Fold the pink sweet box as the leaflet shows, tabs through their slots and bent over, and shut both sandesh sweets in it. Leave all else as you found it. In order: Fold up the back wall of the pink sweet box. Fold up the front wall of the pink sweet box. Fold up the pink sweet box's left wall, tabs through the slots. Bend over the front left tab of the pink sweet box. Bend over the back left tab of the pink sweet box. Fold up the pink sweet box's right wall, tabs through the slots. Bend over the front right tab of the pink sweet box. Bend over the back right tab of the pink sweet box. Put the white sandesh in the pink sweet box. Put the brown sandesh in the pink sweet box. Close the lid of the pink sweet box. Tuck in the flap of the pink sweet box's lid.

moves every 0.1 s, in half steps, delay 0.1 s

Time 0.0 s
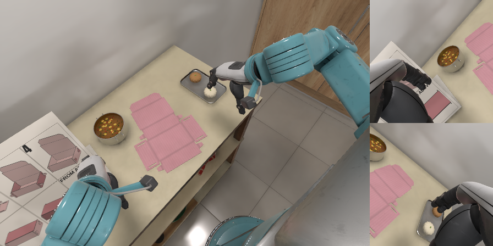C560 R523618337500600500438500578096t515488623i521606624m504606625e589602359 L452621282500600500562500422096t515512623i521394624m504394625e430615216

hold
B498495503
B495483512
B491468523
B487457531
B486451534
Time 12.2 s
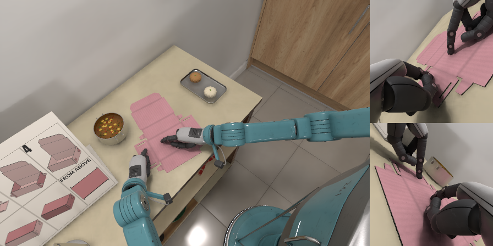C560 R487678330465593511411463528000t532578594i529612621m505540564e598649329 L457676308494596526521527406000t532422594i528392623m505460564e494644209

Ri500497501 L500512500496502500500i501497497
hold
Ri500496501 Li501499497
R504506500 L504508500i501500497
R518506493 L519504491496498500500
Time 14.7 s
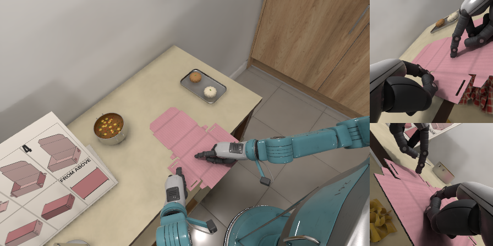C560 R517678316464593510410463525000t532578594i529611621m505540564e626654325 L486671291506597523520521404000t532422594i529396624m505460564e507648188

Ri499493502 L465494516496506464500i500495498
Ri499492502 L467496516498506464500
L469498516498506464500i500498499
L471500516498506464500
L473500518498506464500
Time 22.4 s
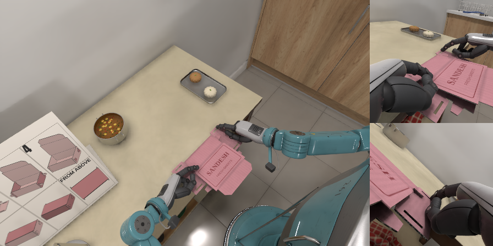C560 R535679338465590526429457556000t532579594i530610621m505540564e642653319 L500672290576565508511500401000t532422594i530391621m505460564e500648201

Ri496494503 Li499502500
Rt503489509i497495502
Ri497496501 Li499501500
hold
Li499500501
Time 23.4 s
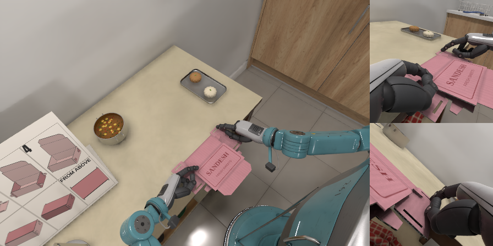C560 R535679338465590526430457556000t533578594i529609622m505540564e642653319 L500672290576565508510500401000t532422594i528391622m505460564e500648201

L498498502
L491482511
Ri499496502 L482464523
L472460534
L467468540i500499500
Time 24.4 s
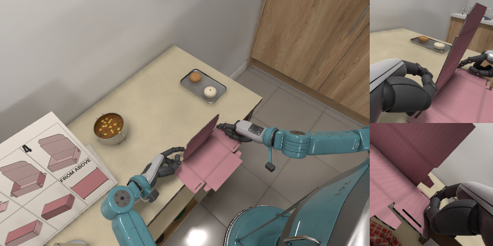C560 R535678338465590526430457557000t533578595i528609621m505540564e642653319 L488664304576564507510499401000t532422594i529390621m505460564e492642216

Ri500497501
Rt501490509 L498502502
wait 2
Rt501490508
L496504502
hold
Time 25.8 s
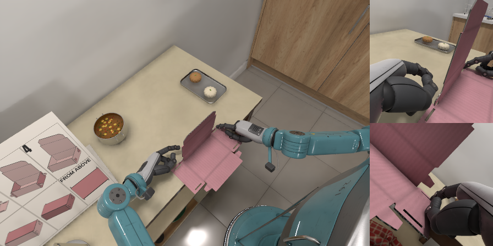C560 R535679338466590526430457557000t532578593i529610622m505540564e642653319 L484664304574566509512501401000t532422594i529390621m505460564e490641218

R491518511i500499501 L465494452515496519500
R489520513t500493507i500499500 L491504455517498521500
R491520513i500501499 L516508445517502521500
R495520510t500494506 L523506450513502517500
Ri500499500 L512504475
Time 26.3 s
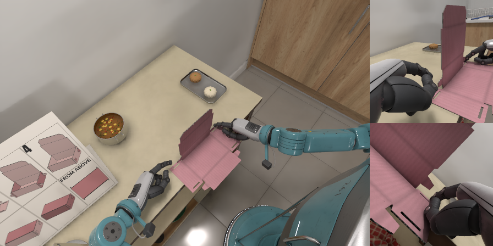C560 R533678340466591525429458557000t533577594i529609622m505540564e640654320 L480664291562576521513517402000t532422594i529390621m505460564e493643202

Rt499495506
L500502504500502500500
Rt499495506i500499500
hold
R500506504500500496500t499495505 L508502493504500502500
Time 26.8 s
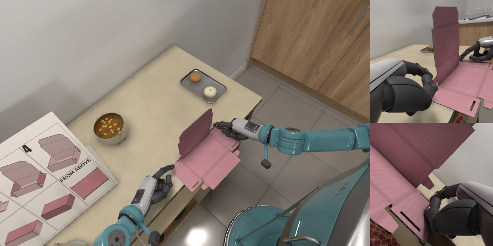C560 R533678340466591525429458557000t533578594i529609622m505540564e639654321 L481664288559578523511520403000t532422594i529390621m505460564e495644197

R498484504500500498500t499496505i500499500 L525506480511502509500
R502472502500492498500 L538510471517504515500
R512472497498480494500t499501500i500501500 L542510469519506517500
R518482497497470490500t500503497 L542510473519506517500
R518488497497466488500t500504496 L543512479519504517500
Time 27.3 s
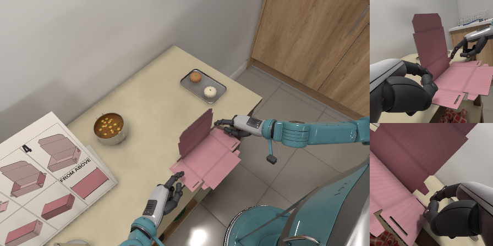C560 R534674340467592521423461550000t532575598i529609621m505540564e641652325 L489666283551580531505533406000t532422594i529390621m505460564e502646189

R514490495495466486500 L543512483519504515500
R512490497495466486500 L543512485519506515500
R508492499495466488500 L543514489519504517500
R504494502495466488500 L546516493519502515500
R500494504495468488500 L550518497521502515500
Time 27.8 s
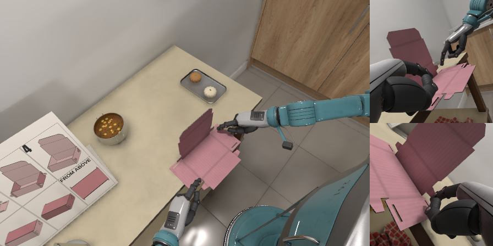C560 R538671339473596509407472524000t532578595i529609622m505540564e645640343 L500669279539581544496549413000t532422594i529390621m505460564e515649180

R494494506495468488500 L554522500523500512500
R490498507495466492500 L558528504523498512500
R486502505498464498500 L559532506521498513500
R482506503498464502500 L557536510521500513500
R478508502498464504500 L551538517521500513500
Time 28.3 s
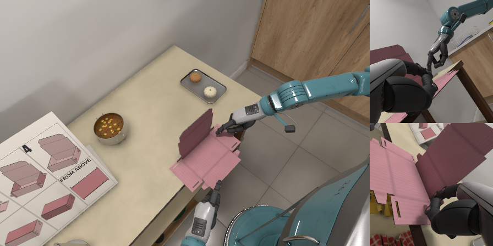C560 R536671340478598499403478494000t532578595i529609622m505540564e641629355 L514676281529575560489565425000t532422594i529390621m505460564e534651177

R472508502498464504500 L542544521521498513500
R468508500498466504500e460478525 L532548524521498511500
R474510498498474504500 L524556528519498507500e518512535
R486514497498486502500 L516566535516498505500e492514537
R496516498 L493558547510498503500e461516541
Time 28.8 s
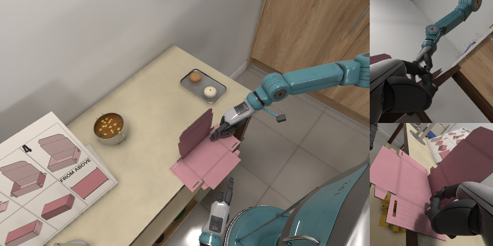C560 R529673340476597492409474468000t532578595i529609622m505540564e633624361 L523689288522564573484577438000t532422594i529390621m505460564e546654184

R500518498500500500500 L462530563e435516551
R500522500 L454508557500500502500e443512544
R500528500 L474500530e472504524
R502526500
R504522500
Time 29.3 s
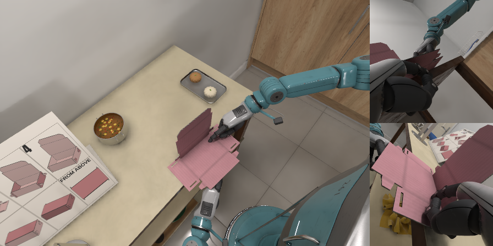C560 R528677340474596491409472468000t532578595i529614620m505540564e632625361 L517694299521562576483579440000t532422594i529390621m505460564e535657195

hold
Ri500494502
hold
Ri499493503
Ri499494503
Ri499493503 L500500498
Ri499492504
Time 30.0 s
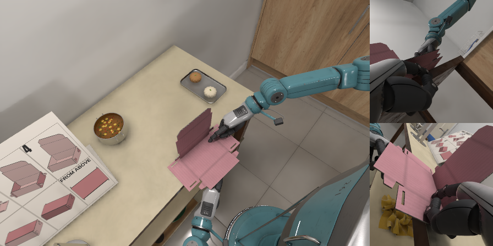C560 R528678340472596490410471468000t532578595i529615619m505540564e633626360 L517694299521562576483578440000t532422594i529390621m505460564e535657195

Ri499491504
Ri499490504
Ri499489504
Ri499488504 L498498500
Ri499487504 L499488492500502500500
R502518500i499487505 L499476484500506500500
Ri499487505 L501466484500508500500
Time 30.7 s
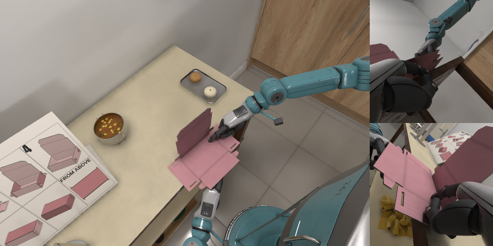C560 R528677339472595490410470468000t532578595i529613620m505540564e632626360 L517693298521562575483578440000t532422594i529390621m505460564e535657193

Ri499487505 L501460490498508500500
L496454498488512503500
L486448505478516507500
Ri499485504 L477446512473516510500i500498499
L473450516471514512500
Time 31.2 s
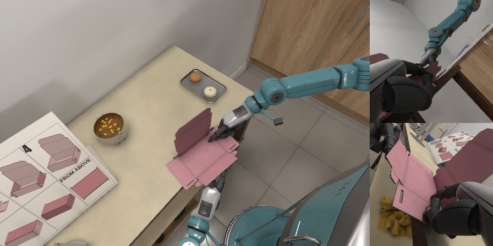C560 R528677339472595490410470468000t532578595i529613621m505540564e632626360 L517682296526569568474573436000t532422594i529391622m505460564e525654187

Ri499484504 L469456522469508512500
L468464526469502514500m500499501
Ri499484505 L466476530471500514500
Ri499484505 L468488530471500512500m501499501
Ri499483505 L472500528473498512500
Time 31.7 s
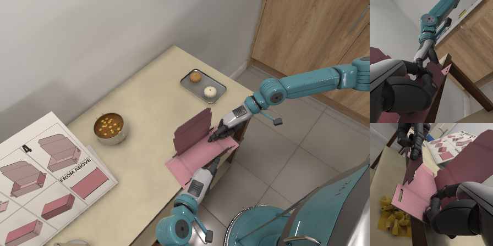C560 R528677339472595490410470468000t532578595i529612620m505540564e632626360 L509672301520587545462549422000t532422594i530390621m505460564e503648193

L476508524475498512500i498501501
Ri499482505 L481512517477498510500i497502501m500500499
L487512511480498507500
Ri499481506 L492510507i497503501
L496506502496500502500
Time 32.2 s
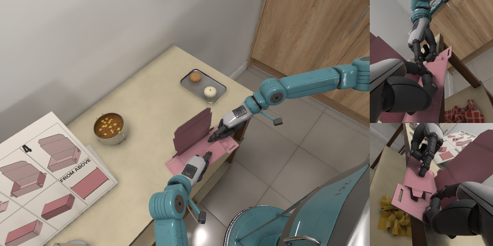C560 R528677339472595490410470468000t532578595i529612620m505540564e632626360 L503674305512596525459527413000t532422594i530389621m506459564e496645204

Ri499481506 L500502500i498503501
Ri499481505
hold
hold
Ri499481505
hold
Li500503501
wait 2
Ri499481504
Li500503501
hold
Ri498481505
L500500500502500500500
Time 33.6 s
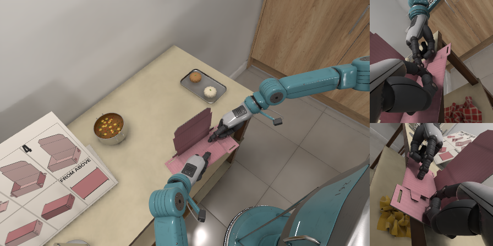C560 R527677339472595490410470469000t532578595i529610621m505540564e632626360 L502674305511597523459526412000t532422594i528390621m506459564e496645205

L506494496510500495500i500502501
Ri499480505 L511490489519500491500
L519492481525500488500
L524496476527500486500i501501501
L528504476527500486500
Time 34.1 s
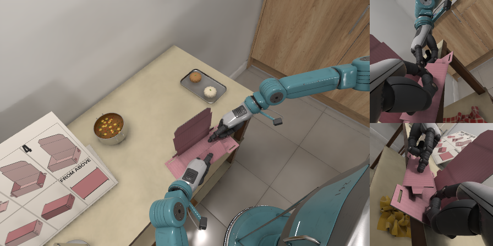C560 R527677339472595490410470468000t532578595i529610621m505540564e632626360 L505673303516592535461538416000t532422594i528392622m506459564e499646198

L528512476527500488500i500499500
Ri498479505 L528522476527500488500i500498499
L525530478525500488500
L515522489516500493500
L506508498506500498500
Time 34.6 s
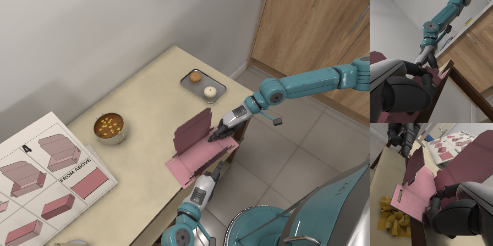C560 R527677339472595490410470469000t532578595i529610621m505540564e632626360 L513676297526579556467562429000t532422594i529390622m506459564e510650187

hold
hold
hold
hold
L472482470490500505500
L444462438480500507500
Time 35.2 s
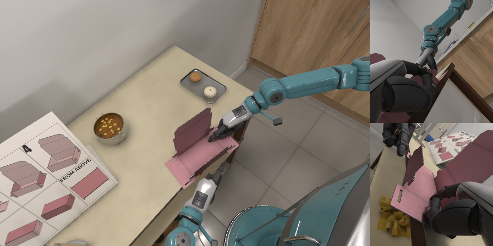C560 R527677339472595490410470468000t532578595i529610621m505540564e632626360 L513676296527577558467564430000t532422594i529390622m506459564e512650187

L429456431477496510500
Ri499479506 L426460441477492510500
L415464458475488510500
L408468476473484510500
L420480503475482510500
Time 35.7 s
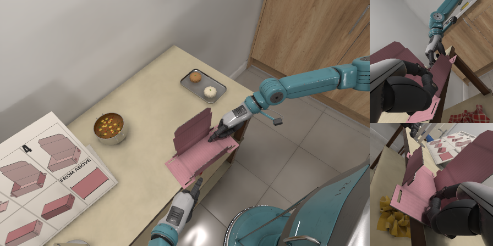C560 R527677339472595490410470469000t532578595i529610622m505540564e632626360 L493666280516590541468544416000t532422594i529390622m506459564e498636175

Ri498479505 L442498528476480508500
L459528547480480507500
Ri498479504 L468552556484482505500
L481550539492488503500
R508522501i499481504 L493536515
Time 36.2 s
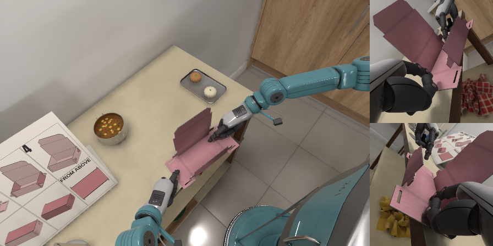C560 R527677339472595490410470469000t532578595i529609622m505540564e632626360 L479672289506597525481526405000t532422594i529390622m506459564e490636185

R504514500 L500528502
R500506498 L502524500
R500506498 L506514496
R502510500 L511510489
R502512504i499486503 L517508487
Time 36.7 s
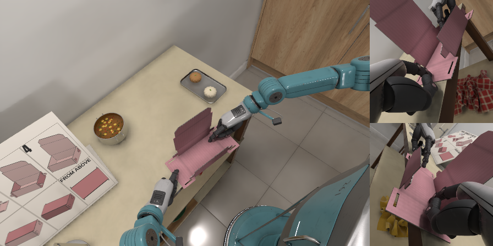C560 R526676339473596490410471468000t532578595i528604623m505540564e631626360 L479676289505596526482527405000t532422594i528387620m506459564e492638187

L519506485
R502514504i498488502 L517506485i501505502
R502514504 L515506487
Ri498489502 Li501506502
Ri498492502 Li501507502
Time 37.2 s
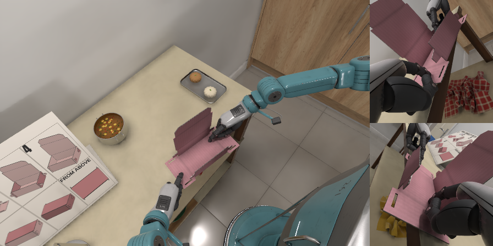C560 R526676339473596490410471468000t532578595i529603623m505540564e630626360 L483677286505596526482527405000t532422594i528386620m506459564e494637183

Ri498494502 L502506498i502508503
Ri498495502 Li502509503
Ri498495502
R502512504 L502512498i501510503
R500510504i497495502 L502516496
R496510506 L505516492
R495510508i497495501 L511514487
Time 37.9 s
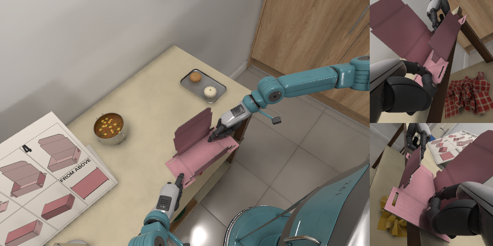C560 R526676339474596490410472468000t532578595i529605623m505540564e630626360 L483677286505596527483528405000t532422594i529387620m506459564e494637182

R495510510i497495501 L515512483
R495510512i497496501 L517512481
R493510513i498498501 L515512481i501511504
R495510510i498499500 L513512485
R497508508 L509512489
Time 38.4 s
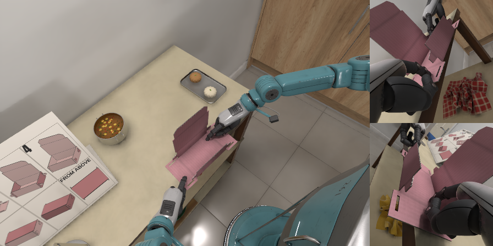C560 R524676341474596490410472467000t532578595i528607623m505540564e628626361 L486677283505596527483528406000t532422594i529387619m506459564e495636178

Ri498498500 Li501512505
Li502513505
Li502515505
R500504504 Li501516505
R498488502500500500500i497496502 Li501516505
R494472496500498498500 L504510496i501517505
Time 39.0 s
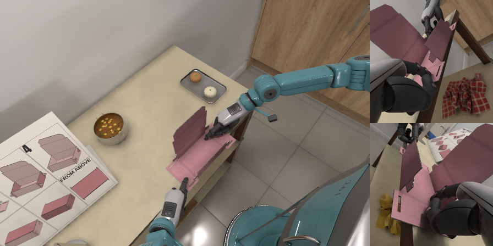C560 R524676341475596491409473467000t532578595i529609621m505540564e628626361 L486677282505596528483528406000t532422594i529387620m506459564e496636177

R491466487503490492500i500500501 L500490500496502502500i501517505
R488472475509480483500i502503499 L498470500500500500500i501517505
R480480465511476481500i502504499 L499474486510496499500
R469486458509474481500 L506492470522494496500i499497500
R452494443507476485500i501501499 L513506463528494496500i499488497
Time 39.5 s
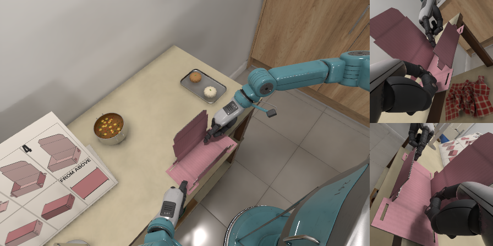C560 R522670337484599493412483455000t532578595i528609622m505540564e620623363 L486672281505595531484531406000t532422594i530404625m506459564e495634175

R441502436505478492500 L518512467528494496500i499487496
R455512451504486496500 L522518468528498496500i499492497
R478520473 L526524470528502496500
R493520490 L523530480528504496500
R498520498 L520538493528504496500
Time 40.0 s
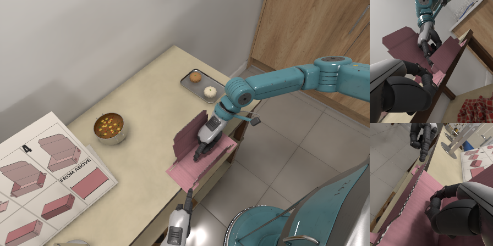C560 R511671324493600495419492441000t532578595i529610621m505540564e602625359 L492676273507584554489554417000t532422594i529391622m506459564e508634163

R500524500 L515560511526500496500
R500528500 L512576525522496498500
R502526500 L507554522
R502524500
Ri499498501 L498504500500500500500
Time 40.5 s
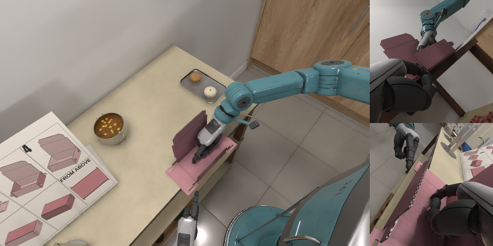C560 R511674324490599494420488442000t532578595i530613620m505540564e603627358 L496689276509571570490570430000t532422594i528391622m506459564e527649174

hold
Ri499498502
Ri499495503
Ri499493504
Ri499492504 L494500502
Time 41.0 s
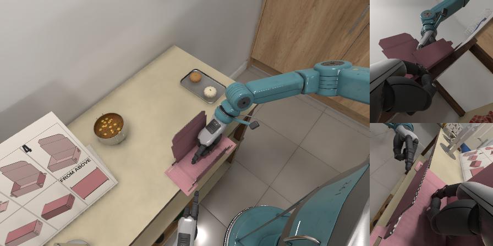C560 R511675324490599493420487442000t532578595i529615619m505540564e603627358 L496689276509571570491571430000t532422594i528391622m506459564e527649174

Ri499491504 L481502515
L468502526500502498500e464506525
Ri499491503 L471492518
Ri499491503 L480480501498502500500
Ri498491503 L485466489490508503500i500499500
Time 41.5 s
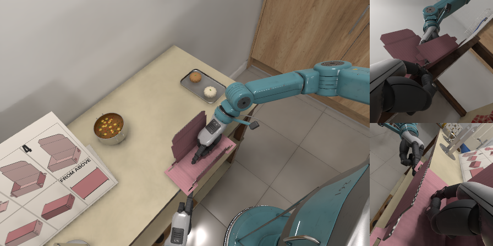C560 R510674324489599493420487442000t532578595i529613620m505540564e603627358 L491689280510571570490571430000t532422594i529391622m506459564e522649177

Ri498490503 L483458487482518503500
Ri499491503 L485454491478522504500
Ri499490503 L490454497478520504500i500499499
Ri499489504 L498456502482518505500i501498499
L501464508484516505500i501498499
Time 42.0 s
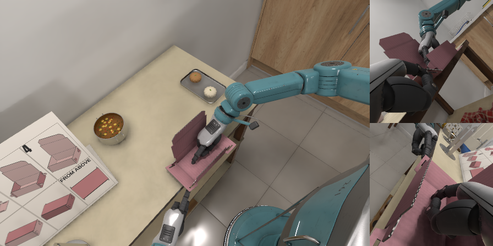C560 R510674324489599493420487442000t532578595i529613620m505540564e603627358 L488678277516581557478559422000t532422594i528391622m506459564e506640172

L503480508490510503500
Ri499487504 L500492504
hold
Ri498486505 L498500500
L498500502500502500500i500498499
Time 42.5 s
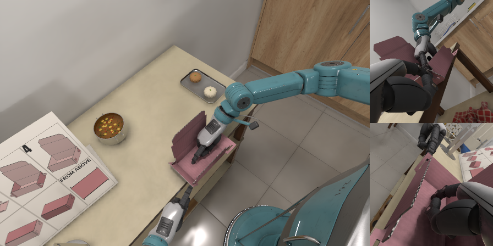C560 R510674324489599493420487442000t532578595i529612620m505540564e603627358 L488673278518585549471552420000t532422594i529390622m506459564e499635172

R506520504505500492500i498486505 L500492506494506502500
L505484512488512505500
Ri499485504 L507480518486514505500
L509482521486514505500
L509488519490510505500
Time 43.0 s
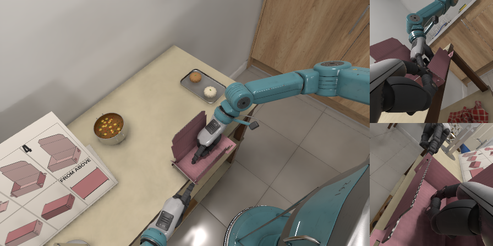C560 R510674324489599492420487442000t532578595i529612621m505540564e603627358 L489671279519589542463546419000t532422594i529390621m506459564e494633175

Ri498485505 L511494515
R506520504i498484505
hold
hold
L495498484492506505500i501495498
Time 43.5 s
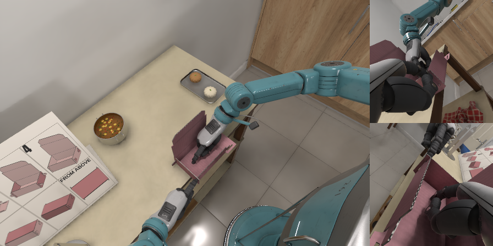C560 R510674323489599492420487442000t532578595i529610621m505540564e603627358 L491669282519591537459542419000t532422594i528393622m506459564e491633179

L490498469484510507500i502495498
L494514476486508507500i501498499
L502530496i500501501
Ri499484504 L501524510i499502501
L491510513
